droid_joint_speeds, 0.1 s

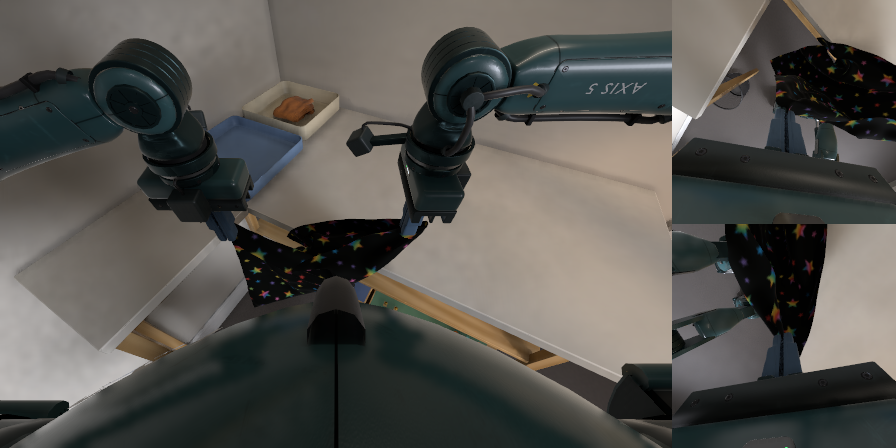R joints 105 39 -95 124 -78 87 -5, 344 -110 948, 0 0 -100, 100 0 0, 2. L joints 82 49 -71 130 94 -103 80, 335 166 943, 0 0 -100, -1 -100 0, 2. Torso joints 330. Base. Head 0 52. Camera 105 0 1251, 62 0 -78, 0 -100 0

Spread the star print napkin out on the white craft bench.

[-0.01, 0.00, -0.01, -0.02, 0.00, 0.00, -0.02, 0.97, -0.01, -0.01, -0.01, -0.03, -0.01, 0.00, -0.02, 0.96, 0.000, -0.077, 0.018, -0.60, 0.00, 0.00]
